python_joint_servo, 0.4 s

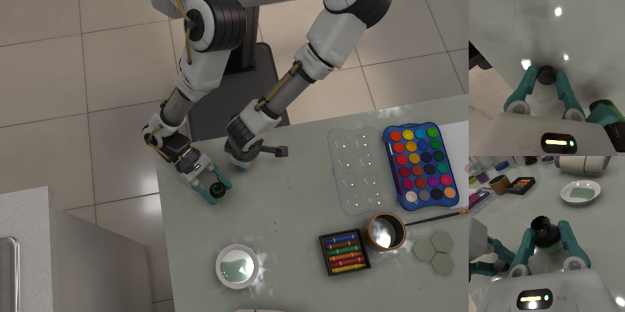R joints -23 86 -32 100 -22 -87 -152, 534 -134 54, 77 56 -30, 59 -81 1, 35. L joints -1 80 43 79 115 -48 123, 458 -59 17, 0 0 -100, 84 -54 0, 26. Torso joints 691. Camera 740 -137 938, -31 6 -95, 19 98 0
right.servo_j([-0.396, 1.494, -0.552, 1.739, -0.389, -1.525, -2.650])
right.gripper.move(0.035)
left.servo_j([-0.021, 1.400, 0.751, 1.375, 2.001, -0.831, 2.150])
left.gripper.move(0.026)
torso.move(0.691)

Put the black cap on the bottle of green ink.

right.servo_j([-0.412, 1.487, -0.540, 1.765, -0.377, -1.531, -2.664])
right.gripper.move(0.024)
left.servo_j([-0.008, 1.347, 0.784, 1.398, 2.028, -0.873, 2.142])
left.gripper.move(0.012)
